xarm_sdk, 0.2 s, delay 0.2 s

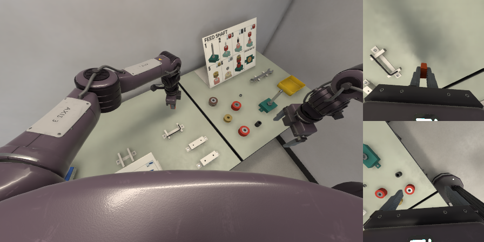R 360 -422 193, 0 0 -100, -100 0 0, 110. L 581 39 71, 0 0 -100, 99 -11 0, 14. Base. Camera 122 -4 723, 48 0 -88, -1 -100 0
right.set_servo_cartesian([359.8, -422.3, 192.6, 179.9, 0.1, -90.2])
right.set_gripper_position(850)
left.set_servo_cartesian([580.9, 39.4, 71.1, 180.0, 0.0, 83.4])
left.set_gripper_position(110)
base.move(0.0, 0.0, 0.0)

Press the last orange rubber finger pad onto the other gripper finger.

right.set_servo_cartesian([359.8, -422.5, 192.5, 179.9, 0.0, -90.2])
left.set_servo_cartesian([580.0, 41.1, 71.1, 180.0, 0.0, 83.4])
left.set_gripper_position(2)
base.move(-0.1, 0.0, 0.0)
